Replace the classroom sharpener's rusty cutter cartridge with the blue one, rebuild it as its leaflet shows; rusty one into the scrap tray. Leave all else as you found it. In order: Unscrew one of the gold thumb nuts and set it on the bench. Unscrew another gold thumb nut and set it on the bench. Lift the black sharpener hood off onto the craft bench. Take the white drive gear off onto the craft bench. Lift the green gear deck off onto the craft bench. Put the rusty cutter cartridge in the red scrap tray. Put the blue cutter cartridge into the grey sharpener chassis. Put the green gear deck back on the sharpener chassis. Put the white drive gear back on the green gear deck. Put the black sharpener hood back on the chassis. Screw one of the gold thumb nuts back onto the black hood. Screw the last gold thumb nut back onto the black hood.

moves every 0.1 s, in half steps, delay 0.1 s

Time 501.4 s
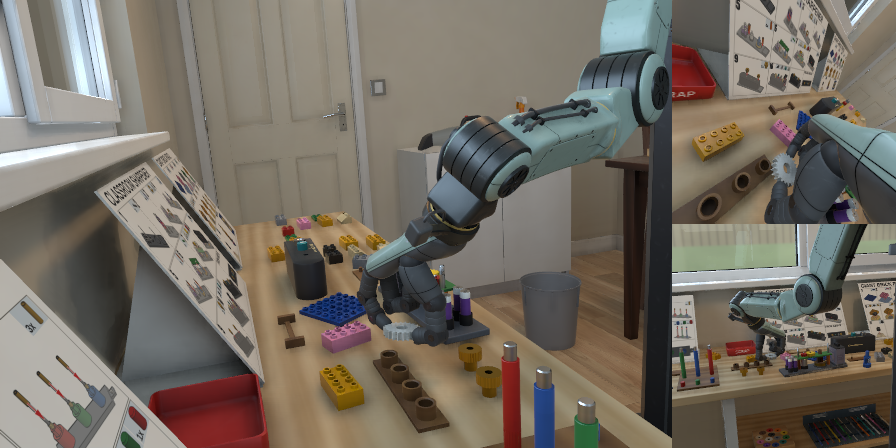C512 R514569406500600503433498575025t522526629i523587630m508553579r487550570e602498440

R489500491501470501500
R487500490500470503500
R487502490499468501500
R489502491500470500500
R490504493500474500500
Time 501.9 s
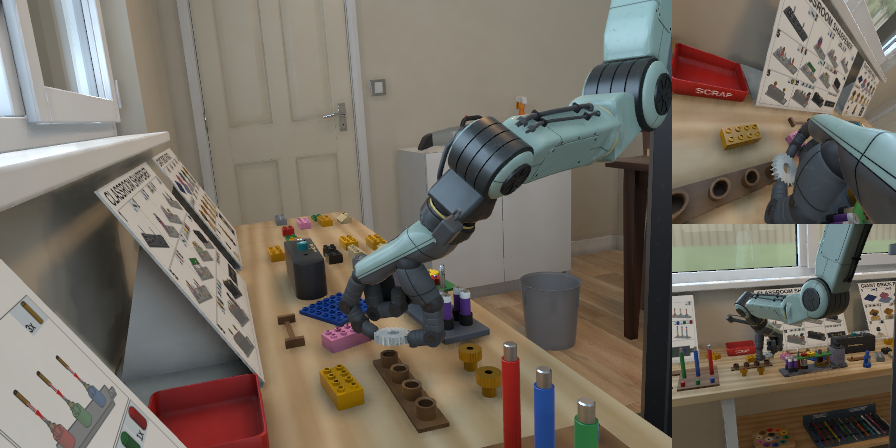C512 R511569403498600502414497551025t522526629i523587630m508553579r487550570e605500444

R492504494499480501500
R497508497499490501500
R500512500
R500512500
R500506500
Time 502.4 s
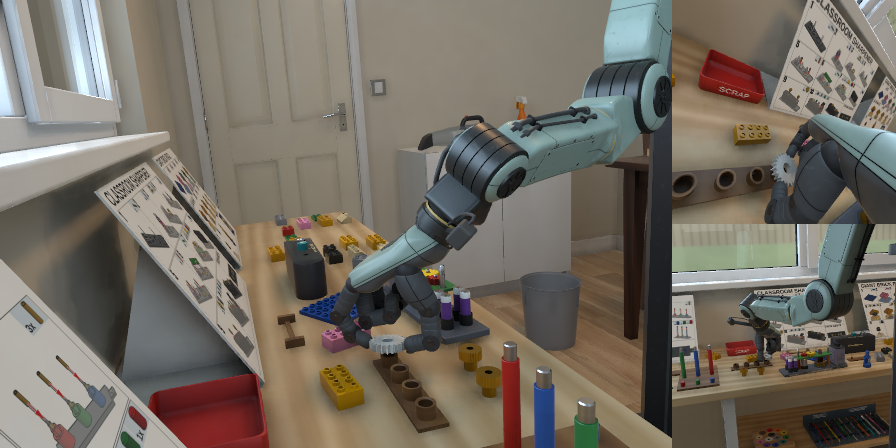C512 R509571402498600502408497538025t522526629i523587630m508553579r487550570e606501446

R500502500
hold
hold
R500502500
R500504500
R500504500
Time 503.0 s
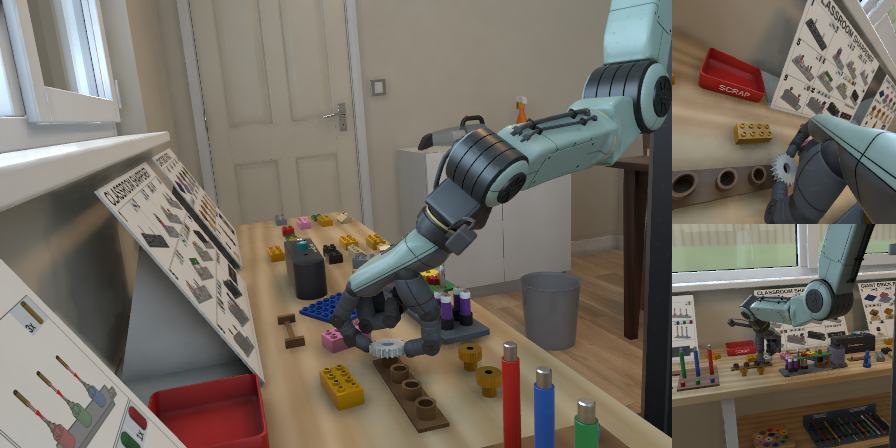C512 R509572402498600502408497538025t522526629i523587630m508553579r487550570e606500446

R500504500
R501504501
R501504501
hold
hold
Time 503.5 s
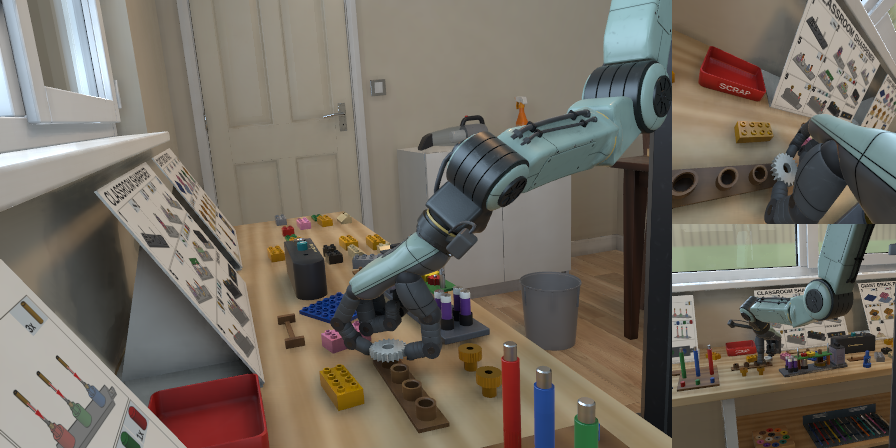C512 R509573402498600502408497538025t522526629i523586630m508553579r487550570e606500446

Ri500497500m500500499r500501499
Rt500501500i500499500m500500499r500500499
Rt500499500i500501500m500500501r500499500
Rm500500501r500499501
Rt500499500
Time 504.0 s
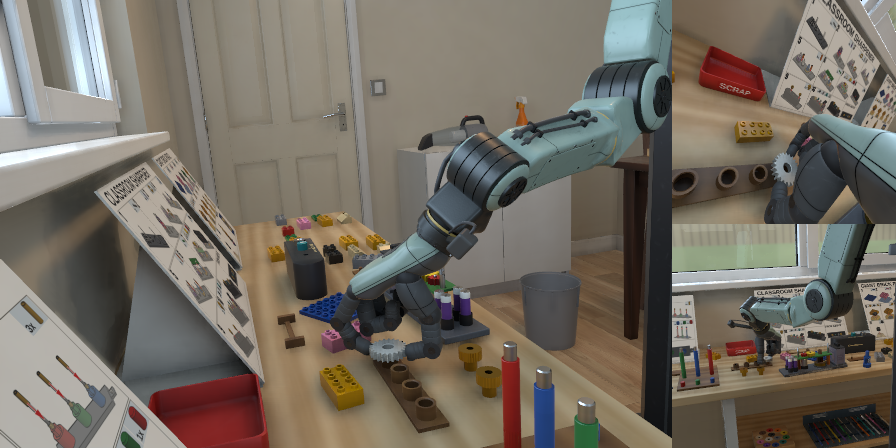C512 R509573402498600502408497538026t522525629i522588630m508553579r487550570e606500446

R500502500t500498500i500501500
Rt499496502i500503502
Rt499492509i498507509m500499503r500500503
Rt496495508m500499506r500499506
Rt497498505i498503506m500500507r500499506
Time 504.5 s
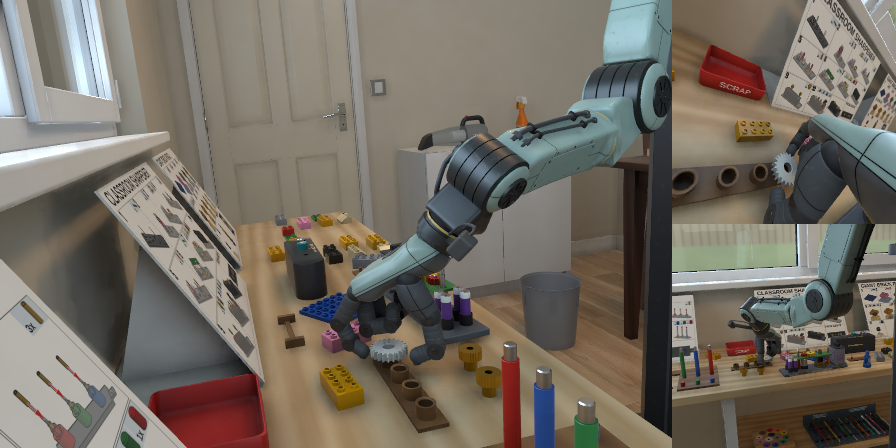C512 R509574402498600502408497538036t521518635i521594637m508552581r487550572e606500446

Rt497500502m500500506r500499505
Rt499499502m500500504r500500503
Rt501499501m500500503r500500502
hold
Rr500500501
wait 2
R500494500
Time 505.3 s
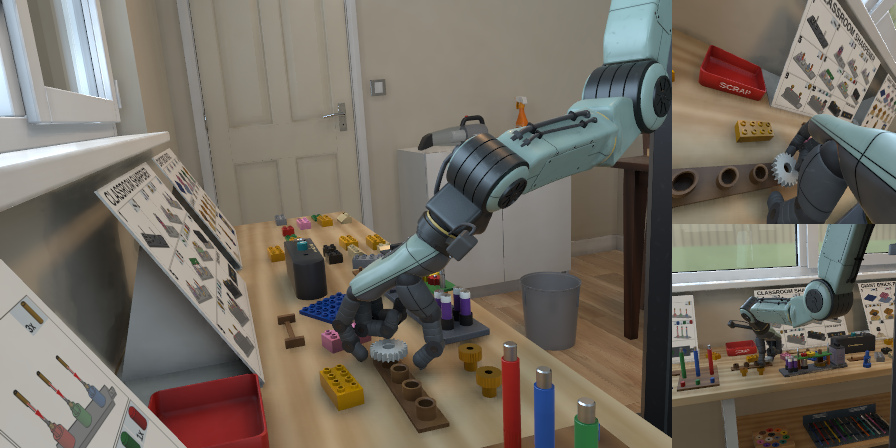C512 R509574402498600502408497538038t520517639i520595640m508552589r487549579e606500446

R500486500
R500480500
R500476500
R500474500499498499500
R501470501499496499500
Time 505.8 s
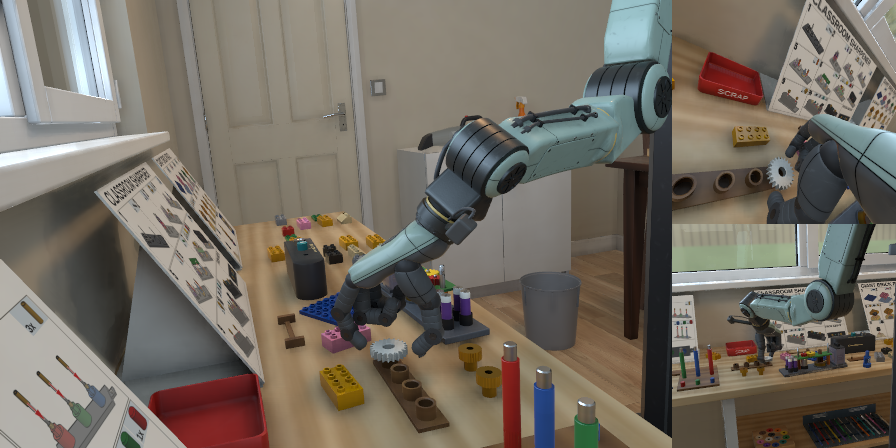C512 R509569401498600502408497538038t520517639i520595640m508552589r487549580e607501446

R504460510500488500500
R507452516500478500500
R511448520500474500500
R511448520500474500500
R507458516501480499500
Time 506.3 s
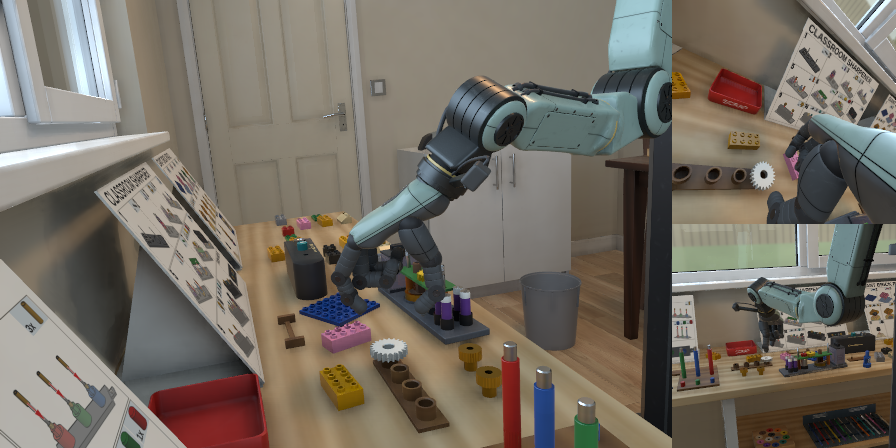C512 R511556405497600501402497522038t520517639i520595640m508552589r487549580e612503451

R504470510501486499500
R501484504500492500500
hold
hold
hold
R500500500t500499501i500502501m500500501
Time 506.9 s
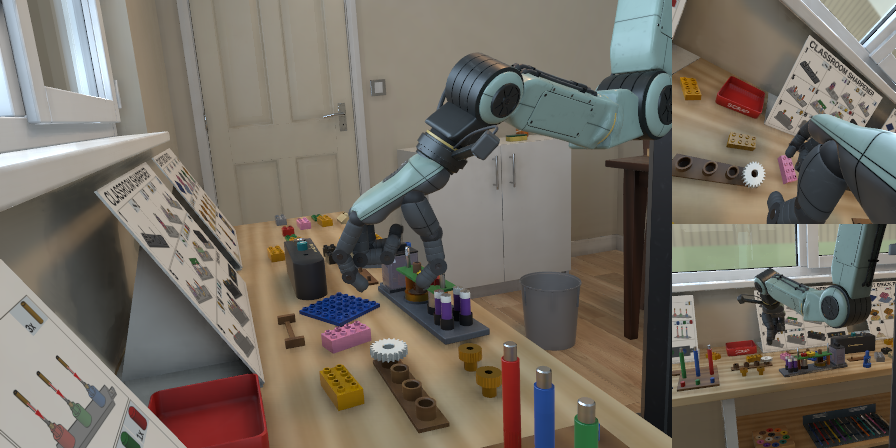C512 R512551407498600501401498513038t520517639i520595640m508552589r487549580e614504454

Rt501493505i502509506m499501513
Rt504484509i504519510m498517541
Rt500478508i508523507m499544554
Rt498480503i508514502m501568540
Rt499488500i506508499m502547518
Rt499494499i503504499m502529502
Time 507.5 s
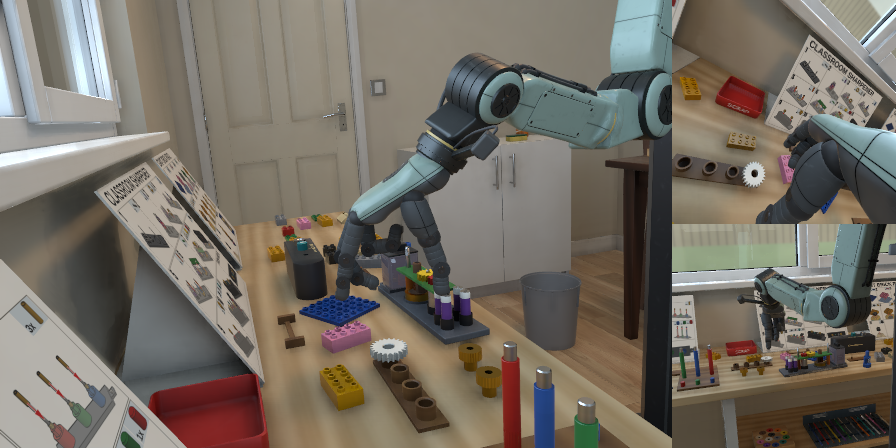C512 R512551407498600501401498513097t520493649i528621650m506597648r487549580e614504454

hold
hold
R508496511500494500500t500505501i500497501m500496499
R516490526500490500500t500508502i500493501m500491500
R523482541500484500500t500510501i500491501m500489500
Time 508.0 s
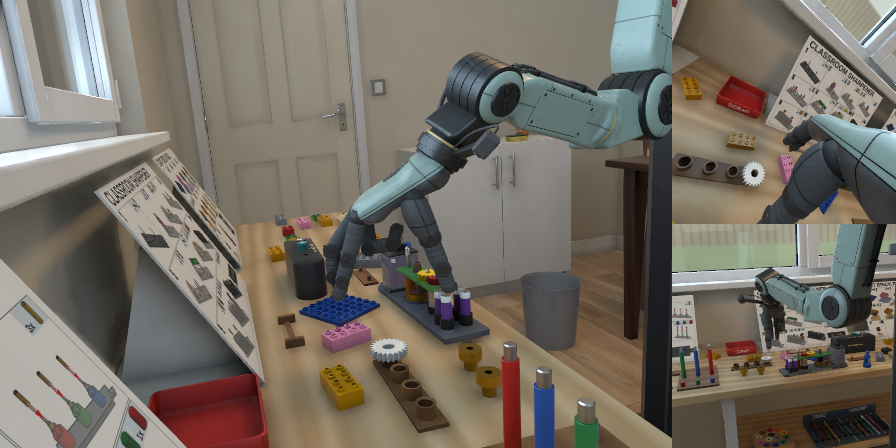C512 R513551408498600501401498511115t519488648i530624650m508624650r487549580e615504455

R529478550500478500500t500511500i500491499m500490500
R531476556500476500500t500510500m500490500
R530478557500478500500t500509500m500490500
R527486557500480500500t500509500i501497499m500489500
R523494556500480500500t500510500i501493500m500489500
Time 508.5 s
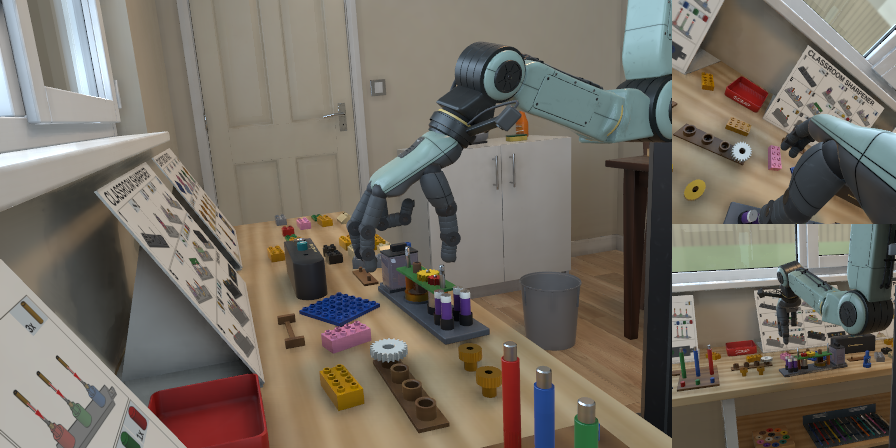C512 R520545421497600500400497492085t520505649i530611650m508606650r487549580e627506464

R520500556500482500500t500509500i500490500m500494500
R517504555501484501500t500509500i500490500m500495500
R517506555500486503500t500502500i500490500m500496500
R516508554499486501500t500502500i500495500
R513506546501488501500t500498500i499500500m500499500
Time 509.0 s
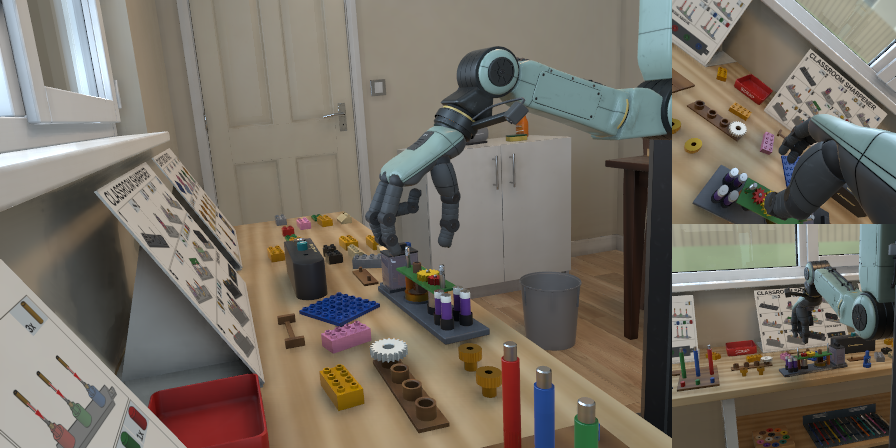C512 R526545436495600499403495475059t520518649i531597650m508594650r487549580e638507468

R509502533501492501500t500503499i500499500m500498499r500500499
R507502516500496500500t500500499m500499500r500500501
Rt500501500i500499500r500500501
Rt500504500i500498500m500498500r500500499
Rt500501500m500501500r500500499
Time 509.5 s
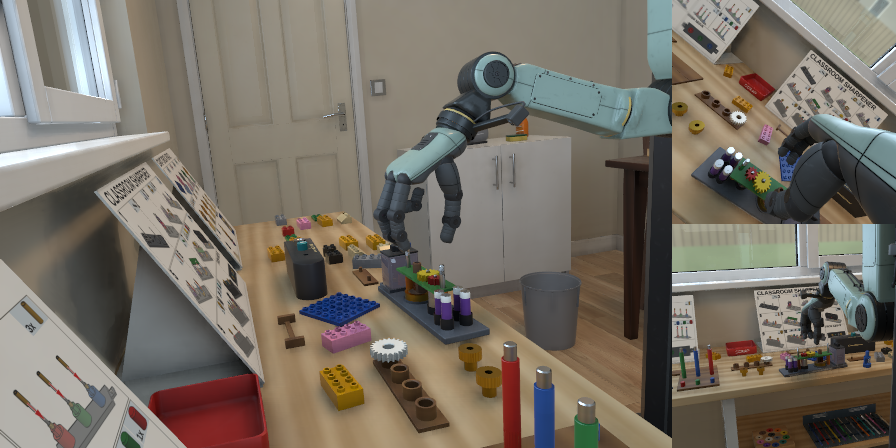C512 R529545444495600499405495468056t520518648i531595650m508592650r487549580e642506468

Ri500498500m500501500
R499508501r500500501
R499518501
R500528500
R501536499
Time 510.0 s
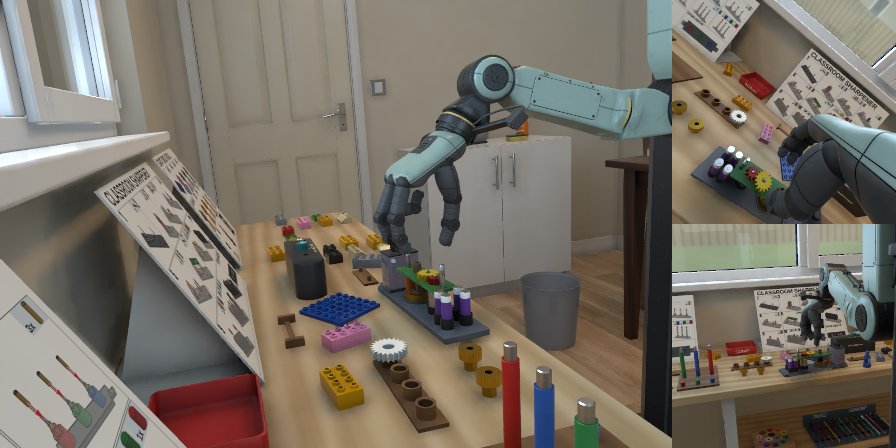C512 R529547444495600499405495468054t520519648i531593650m508592650r487549580e642506468

R500540500
R500540500
R501532501
R501522499
R500516500
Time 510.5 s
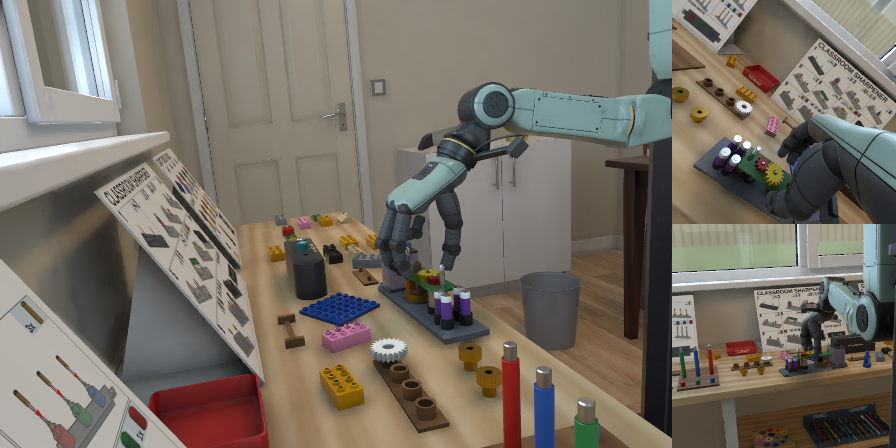C512 R529557444495600499405495468054t520519648i531593650m508592650r487549580e643506469

R500516500
R500514500
R500508500
R500504500
hold
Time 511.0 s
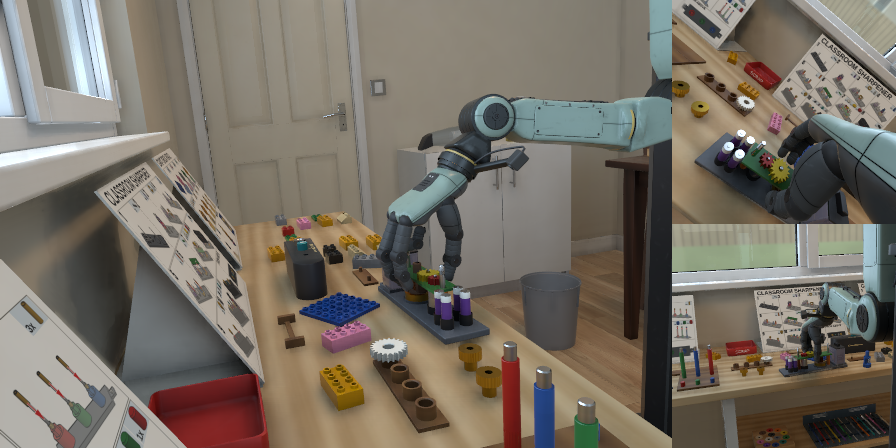C512 R529561444495600499405495468054t520519648i531593650m508592650r487549580e643506469

hold
Rt500501500i500498500m500498500
Rt500505500i500495500m500495500
Rt500508500i500495500m500495500
Rt500504500i500495500m500495500
Rt500503500i500495500m500495500
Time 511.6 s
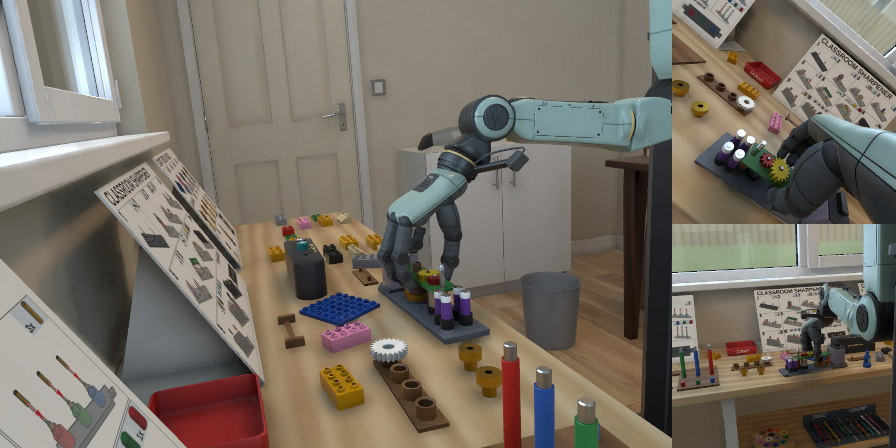C512 R529561444495600499405495468043t520525648i531588650m508588650r487549580e643506469

Rt500503500i500496500m500496500
hold
Rt499500500
Rt500503499i500498499m500498499r500500498
Rt500506499i500497499m500497499r500500496
hold
Rt501506499i500496500m500496499r500500496
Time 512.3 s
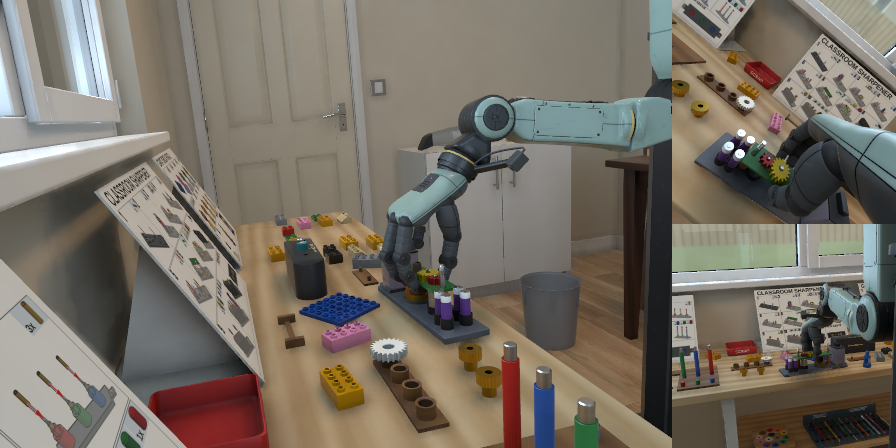C512 R529561444495600499405495468036t520528648i531583649m508583650r487549577e643506469

Rr500500497
Rt501506499r500500497
Rr500501497
Rr500501497
hold
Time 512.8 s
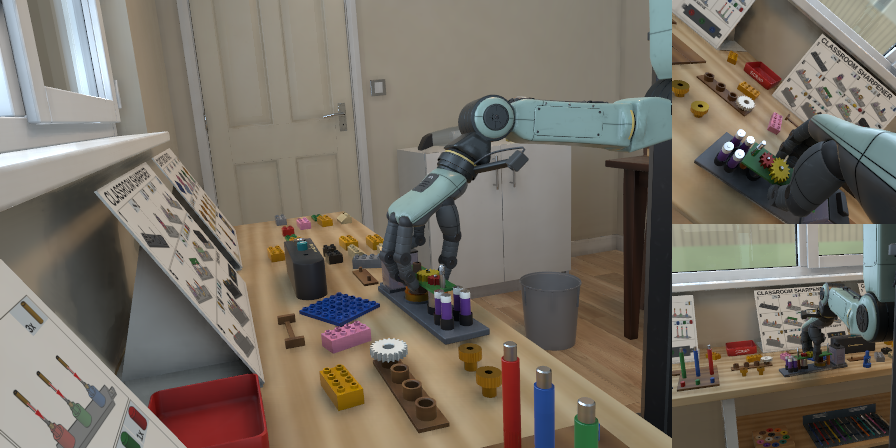C512 R528561444495600499405495468036t520528648i531583650m508583649r487549572e643506469

Rr500501497
hold
hold
Rr500501499
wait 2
R501498499
R501496499
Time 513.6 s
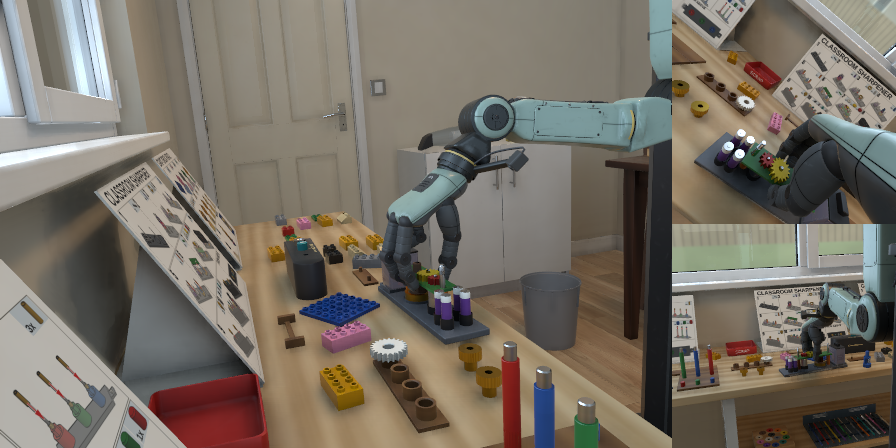C512 R528561444495600499405495468036t520528648i531583650m508583649r487551568e643506469

R503496500
R503494500
R501494499
R500494500
hold
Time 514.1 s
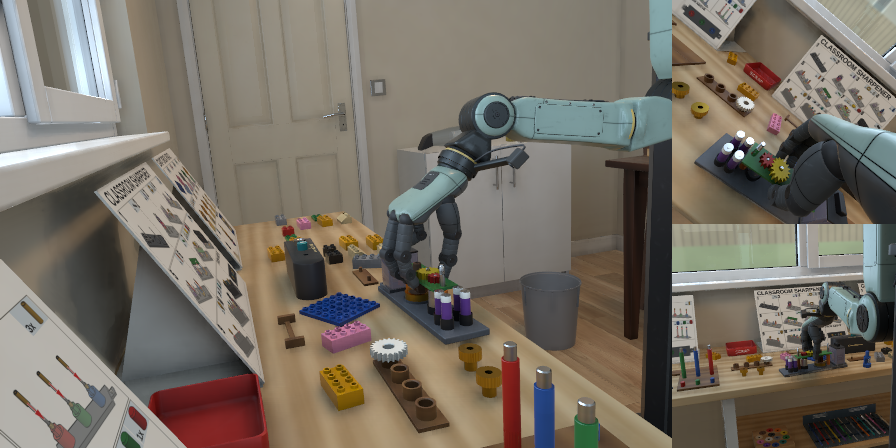C512 R529560443495600499405495468036t520528648i531583650m508583650r487551568e643506469

hold
hold
R501498499
R501496499
R500494500
R500490500
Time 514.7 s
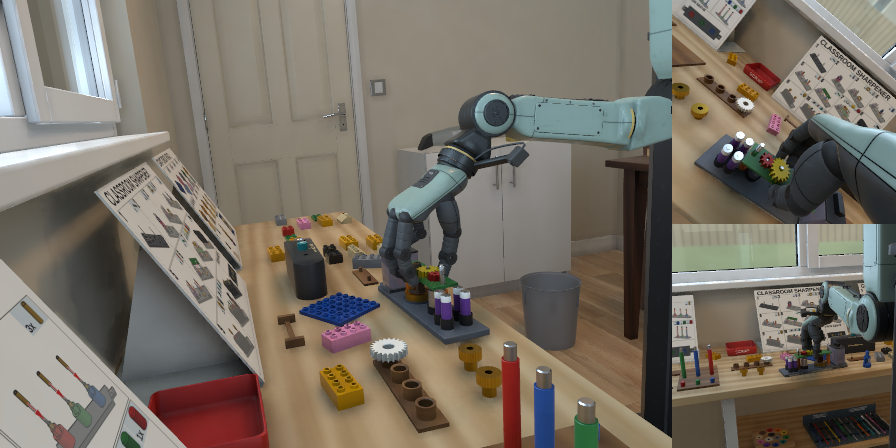C512 R529560443495600499405495468036t520528648i531583650m508583650r487551568e643506469

R500490500
R500492500
R501492499
R501490499
R501488501
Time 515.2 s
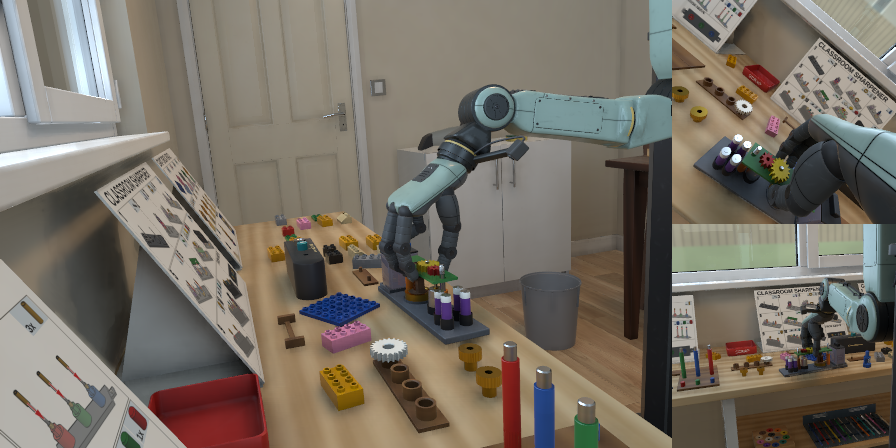C512 R529557443495600499405495468036t520528648i531583650m508583650r487551568e643506469

R500484500
R501484499
R501484499
R500482500
R500482500
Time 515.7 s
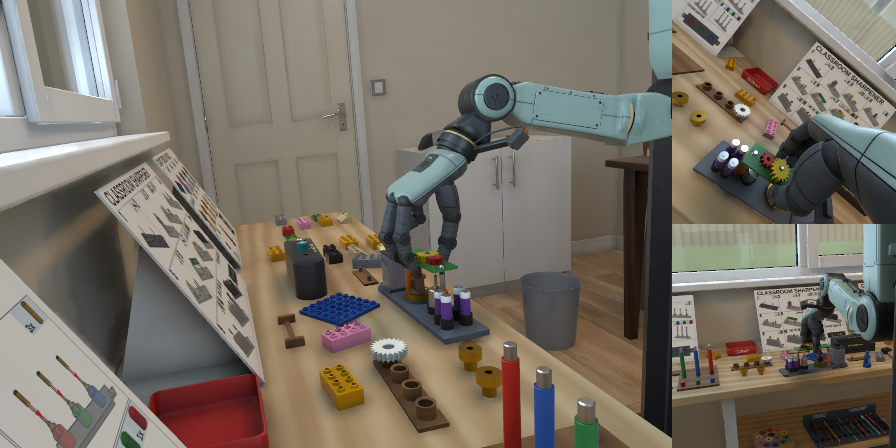C512 R529553443495600499405495468036t520528648i531583650m508583650r487551568e643506469

R500482500
R500484500
R500482500
R500484500
R500488500
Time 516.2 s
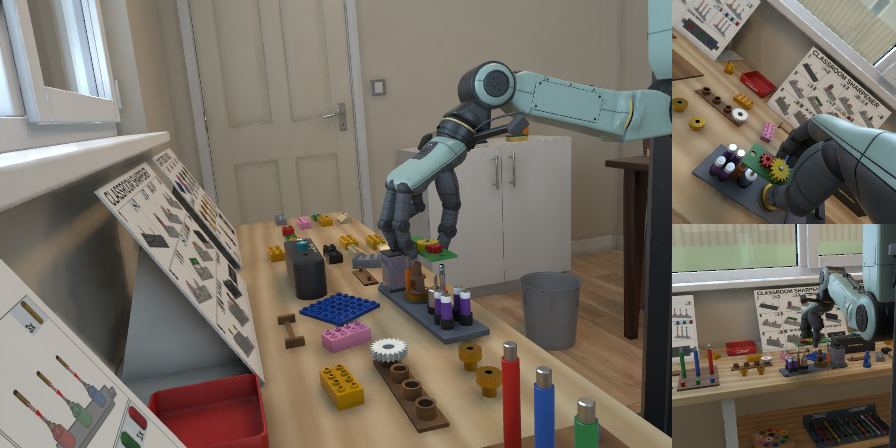C512 R529548443495600499405495468036t520528648i531583650m508583649r487551568e642506469

R500490500
hold
hold
hold
R496500487
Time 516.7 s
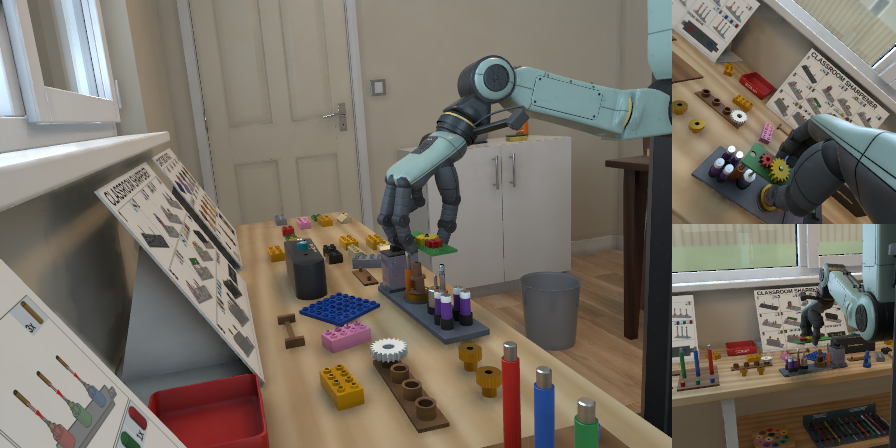C512 R529547443495600499405495468036t520528648i531583650m508583649r487551568e642506469

R493500473
R491500459
R491500447500502500500i499495498
R490500443
R488500445500502500500
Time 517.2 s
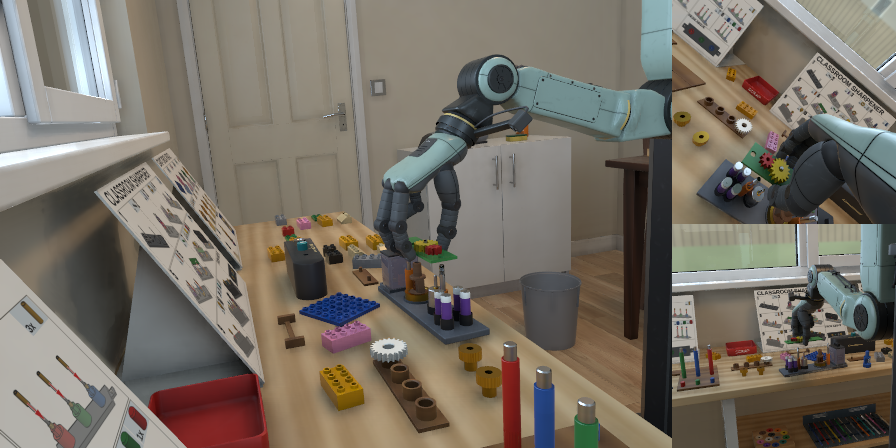C512 R527547433495600499405495469036t520527648i531582650m508582649r487551568e638507469

R488502445500502500500
R488502445500502500500
R490500443499502501500
R490500443499502501500
R490500443t501507499i499497500
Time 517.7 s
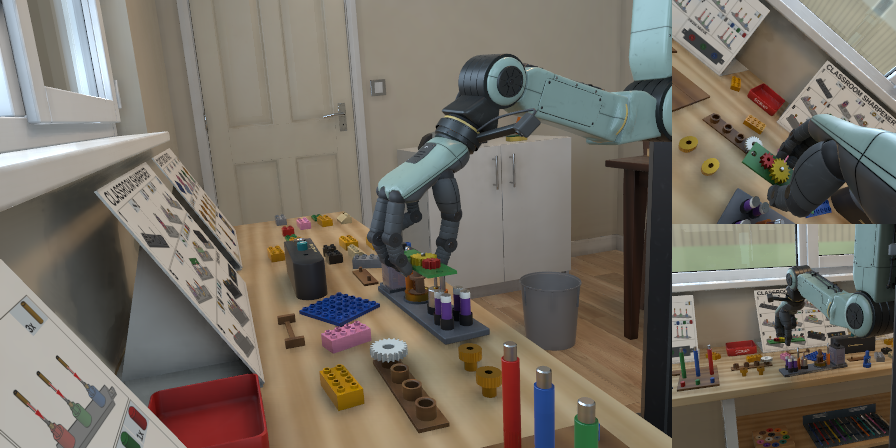C512 R523547418495600500404495471036t520527648i531582649m508582649r487551568e631507466

R488500445499502499500
R488500445
R490498443499502501500
R488500445
R488500445500502500500
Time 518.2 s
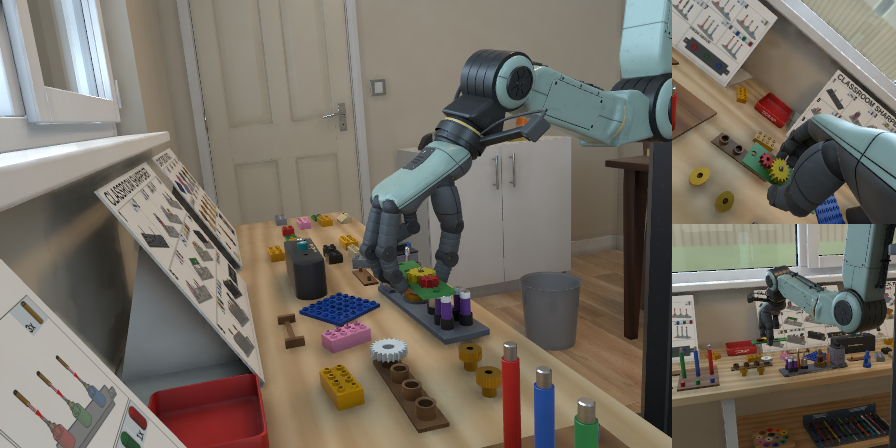C512 R520548402495600500404495473036t520527648i530583650m508582649r487551568e622506461

R487500443
R488502445500502500500
R491506450
R492512455
R494520459
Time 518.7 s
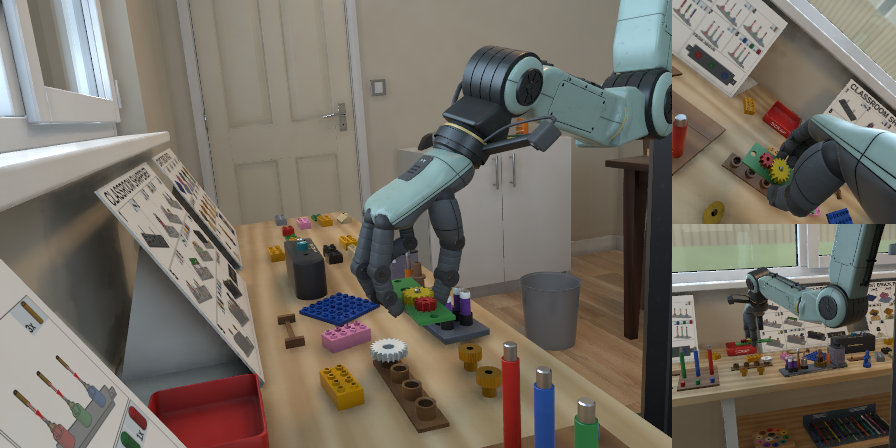C512 R517549388495600500403495475036t520527648i530583650m508582649r487551568e614504453

R495526466
R496526467
R498528466
R498528469
R498526474
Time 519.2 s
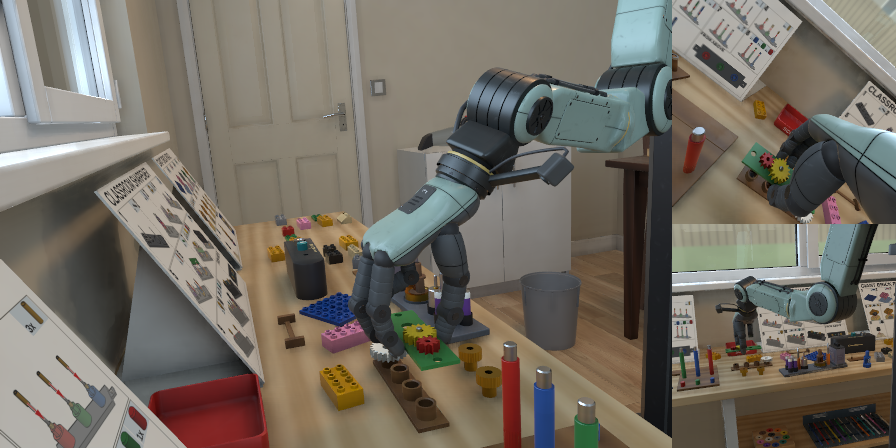C512 R515556378495600500403495475036t520527648i530583650m508582649r487551568e610502447

R497524486
R499522496
R501524501t499507499i500496499m500498500
R501524501
R501524501
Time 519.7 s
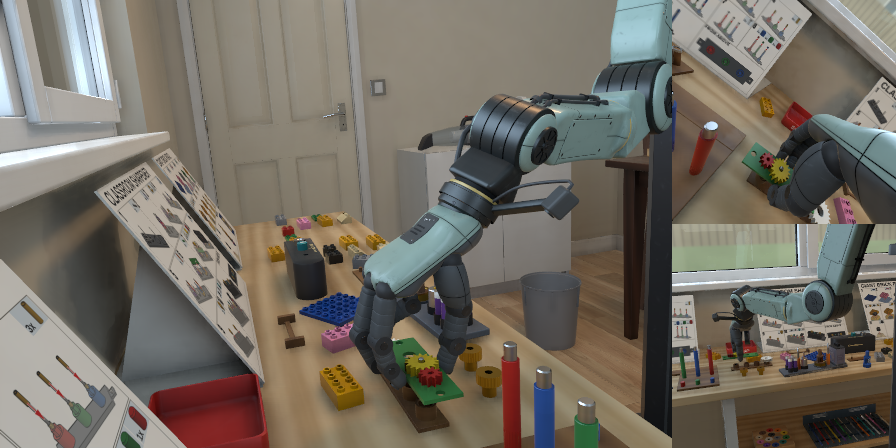C512 R515563375495600500403495475036t520527648i530582650m508583650r487551568e609501445

R500522500
R500518500
R500512500
R500506500
hold
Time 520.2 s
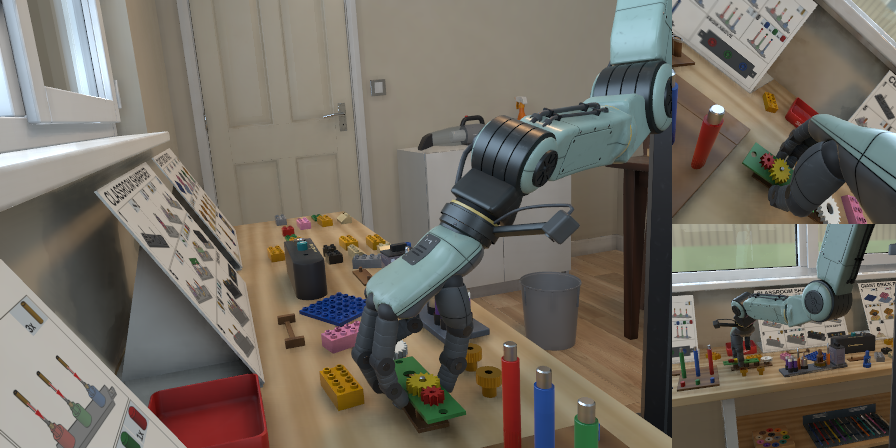C512 R515568375495600500403495475036t519527648i530582650m508583650r487551568e608501445

hold
hold
R500502500
Rt502507499m499496499
R500502500
R500504500
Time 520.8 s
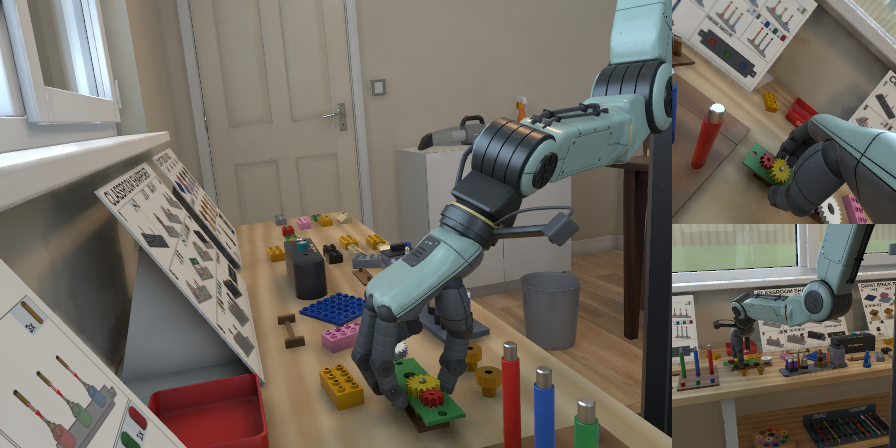C512 R515569375495600500403495475036t520527648i530582650m508582650r487551568e608501445

R501504501
R501504501
R500504500
hold
R500502500
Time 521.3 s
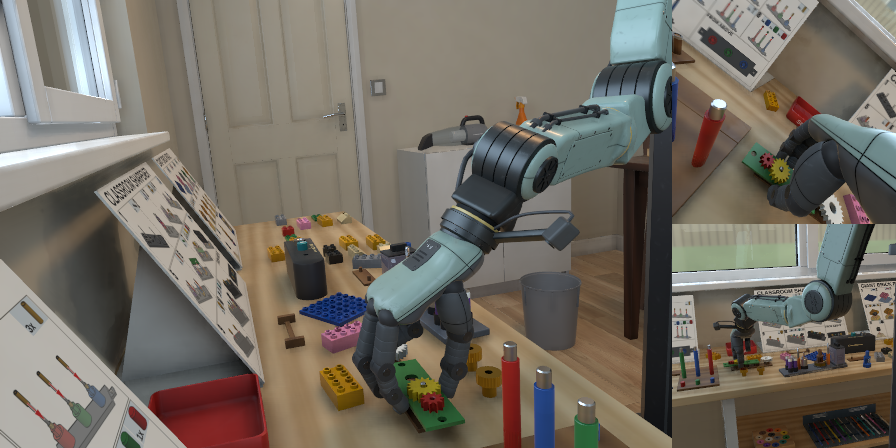C512 R515570375495600500403495475036t520527648i530582650m508582650r487551568e608501445

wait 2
Rt500505499i500497499m500498499
Rt500502500i500499500m500499500
Rt500499500i500501500m500501500
hold
Rt500499500i500501500m500501500
Rt500498500i500502500m500502500r500500501
Rt500496500i500505500m500506500r500498504
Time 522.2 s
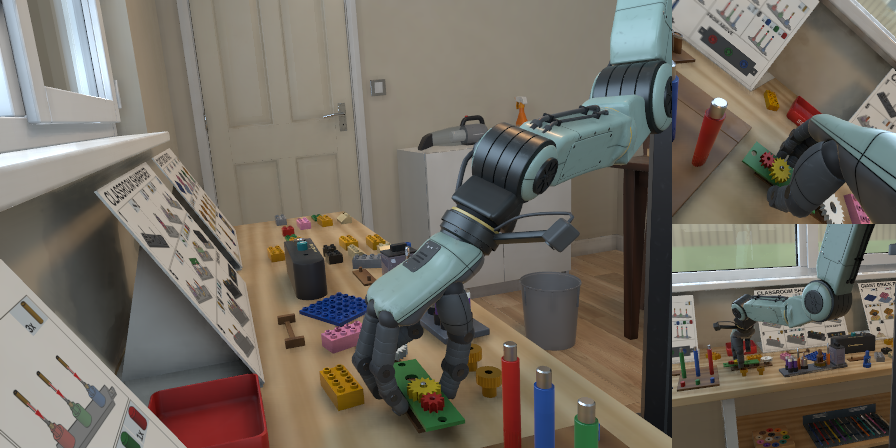C512 R515570375495600500403495475039t520526649i531584650m508583650r487551568e608501445

Rt500494500i500507500m500508500r500497507
Rt500496500r500498508
Rr500499506
Rr500500504
hold
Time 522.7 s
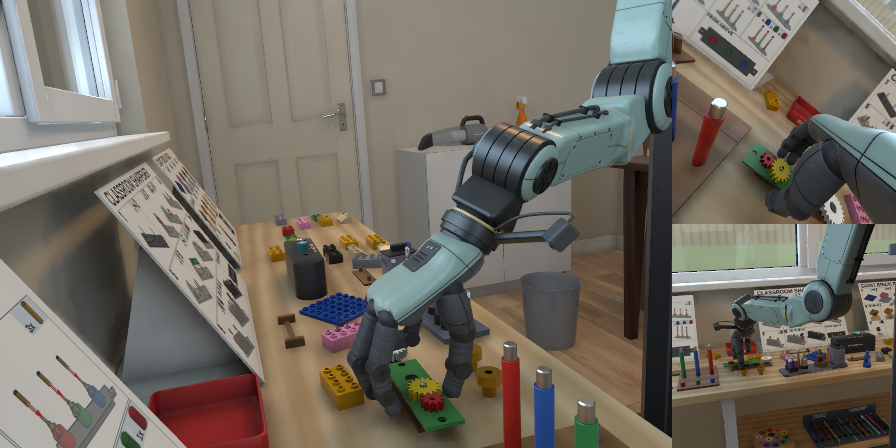C512 R515570375495600500403495475052t520520649i531591650m508592650r487548578e608501445

Rr500500502
Rr500500501
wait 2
R500494500
R500488500
R500482500
R500478500
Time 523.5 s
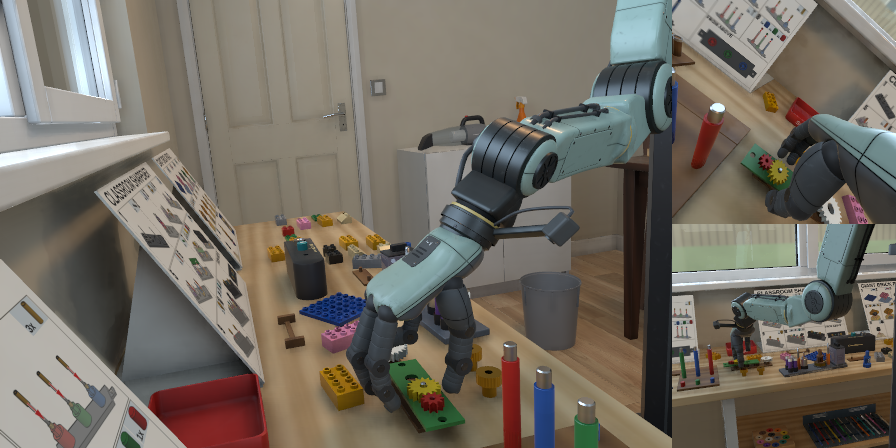C512 R515568375495600500403495475052t520520649i531591650m508592650r487548580e608501445

R500474500
R500474500
R500474500
R500476500
R500480500
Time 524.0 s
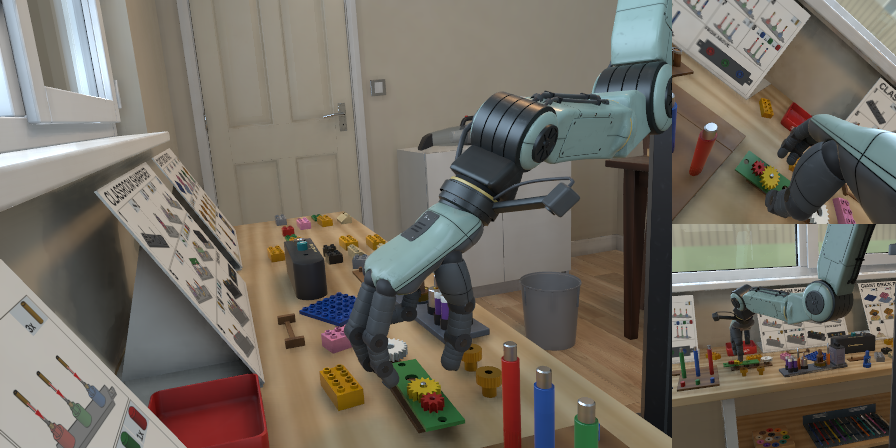C512 R515561375495600500403495475052t520520649i531591650m508592650r487548580e609501445

R500486500
R500492500
hold
hold
hold
R500492514t500504500i500497500m500496500
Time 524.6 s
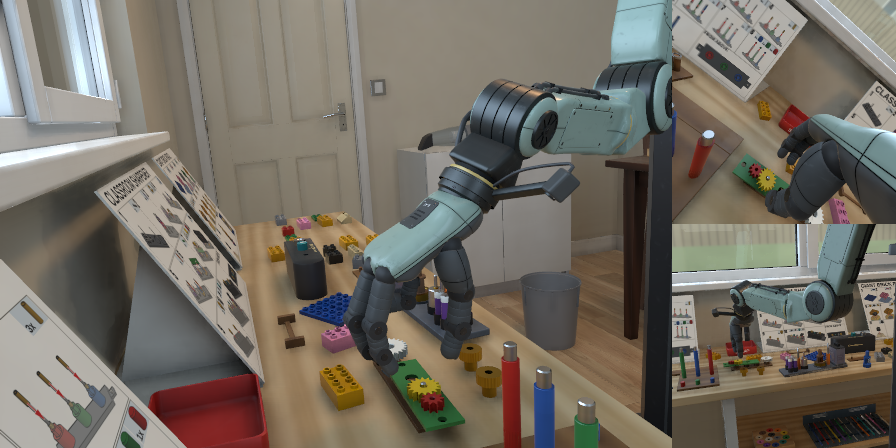C512 R515559375495600500403495475052t520520649i531591650m508592650r487548580e609501445

R501482530t500503500i500499500m500498500
R503470547499500499500t500507499i500497500m500497499r500500497
R503464561500498497500t499502500m500499500r500500501
R502460565t500501500i500499500m500498500r500500501
R502462565t500504500i500498500m500496500r500500498
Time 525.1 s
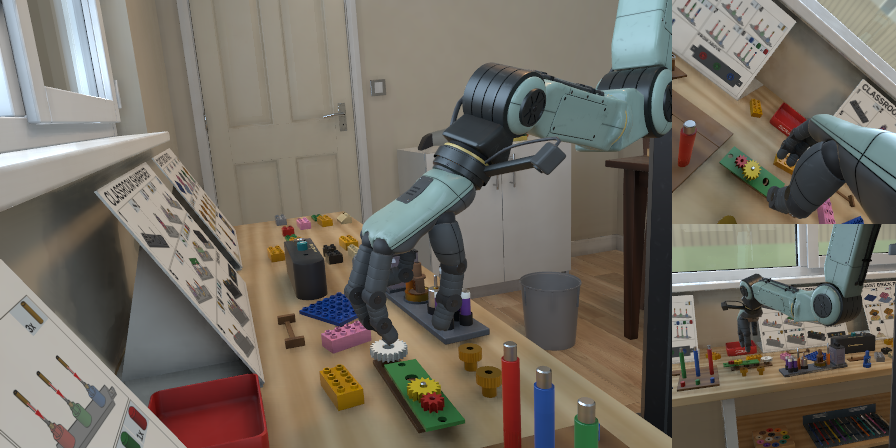C512 R516553385496600499404496474043t520526648i531588650m508588649r487548578e612503451

R503464564501498496500t500499500i500500501m501500500r500500501
R503468567i500500501r500500501
R504482571501498499500i500501500m500502500
R506496575i500500499
R507502577
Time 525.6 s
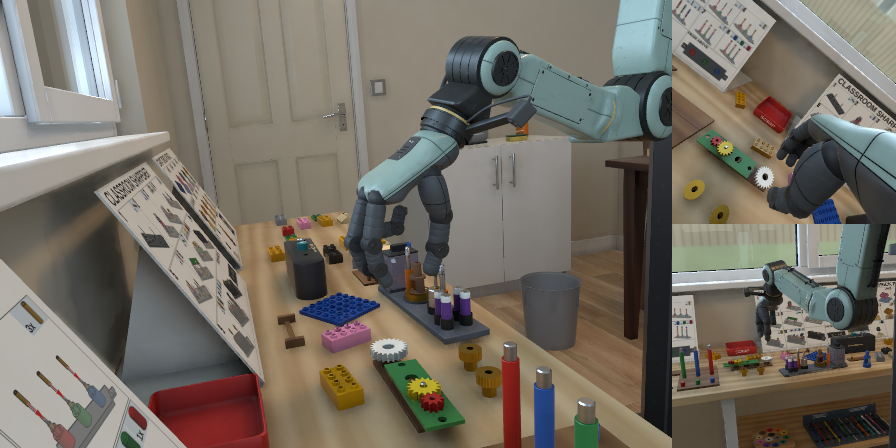C512 R517544403497600499404497472044t519525648i531588651m508588650r487548580e618505458

R507500577501498499500
R507502574
R507502574500498500500
R506502575
R507502577503498500500
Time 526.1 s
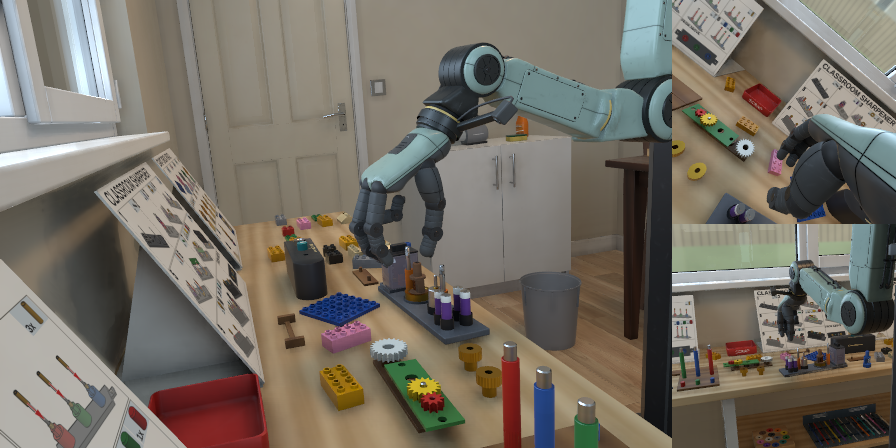C512 R519544424497600499404497471044t519524648i531588650m508588650r487548580e626506465

R507500577
R506502575501498499500
R507502574
R506502572
R505502559501498501500
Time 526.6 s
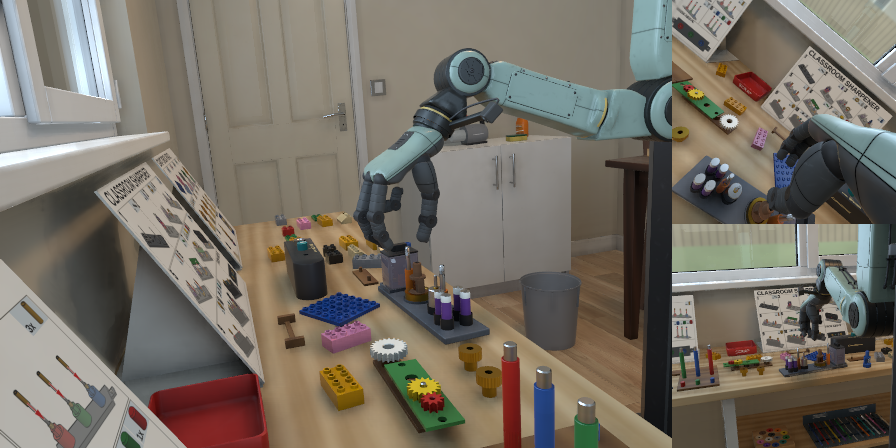C512 R521544445498600500405498469044t519524648i531588650m508588650r487548580e632507467

R503502541
R501500521
hold
R500500500
hold
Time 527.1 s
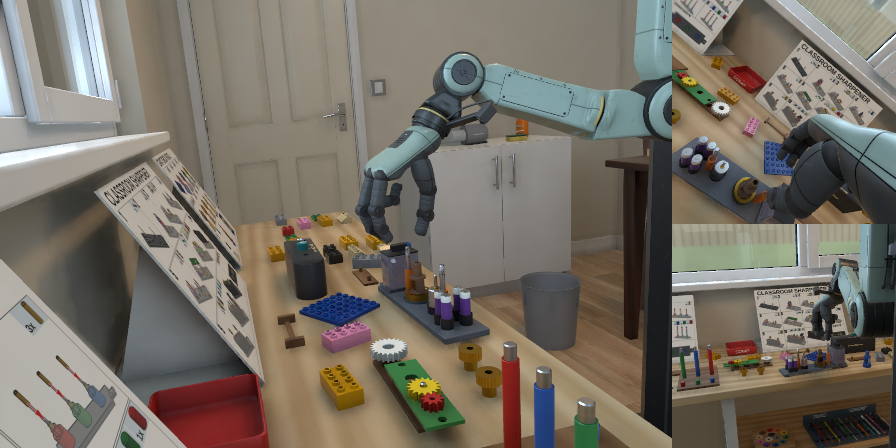C512 R522545455497600500405497468044t519524648i531588650m508588650r487548580e634507468

hold
Re497508500
R500498500e494516500
Re492524500
Re489528500
